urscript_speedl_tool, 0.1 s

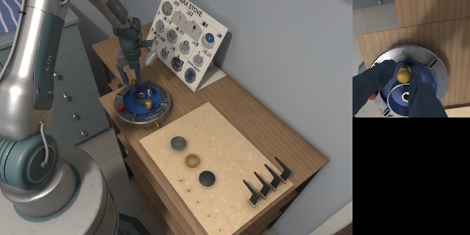R -166 790 820, 1 100 2, 99 -1 17, 31. Camera 893, 0 78 62, 100 1 0

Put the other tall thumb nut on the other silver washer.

speedl(in_tool([0.002, 0.001, -0.051, 0.02, -0.10, 0.00]), a=5)
rq_move(168)
